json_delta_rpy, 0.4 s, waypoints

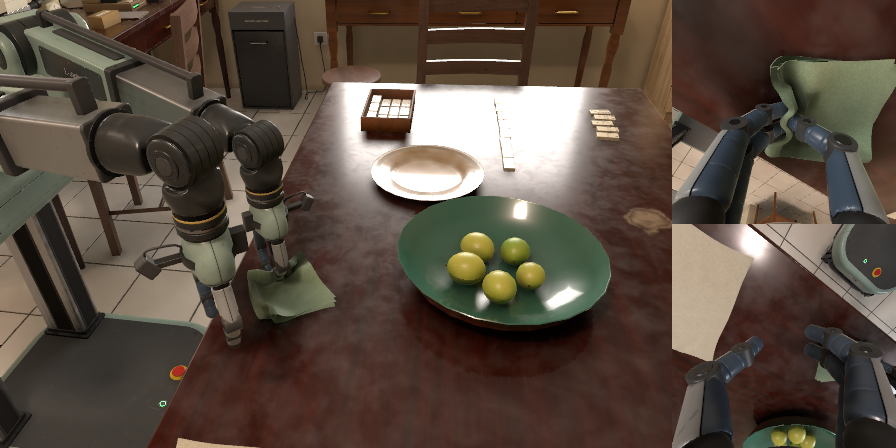R 581 -328 128, 1 0 -100, -59 81 0, 46, tips 0 -33 145, 12 31 147, -12 31 147. L 572 -97 18, 0 0 -100, 62 -79 0, 0, tips 0 10 145, 12 -3 147, -12 -2 147. Camera 837 -791 629, -17 80 -58, 98 18 -5

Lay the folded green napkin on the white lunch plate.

{"right": {"position": {"x": 0.4, "y": -0.2, "z": -0.2}, "thumb": {"thumb_x": 0.0, "thumb_y": 0.2, "thumb_z": 0.0}, "index": {"index_x": 0.0, "index_y": 0.1, "index_z": -0.1}, "middle": {"middle_x": 0.0, "middle_y": 1.0, "middle_z": -0.3}}, "left": {"position": {"x": 8.3, "y": 9.0, "z": 17.8}, "rotation": {"roll": 0.2, "pitch": -0.5, "yaw": 1.0}, "thumb": {"thumb_x": 0.0, "thumb_y": -27.0, "thumb_z": -15.6}, "index": {"index_x": 0.0, "index_y": 20.0, "index_z": -12.0}, "middle": {"middle_x": 0.0, "middle_y": 22.0, "middle_z": -13.0}}}
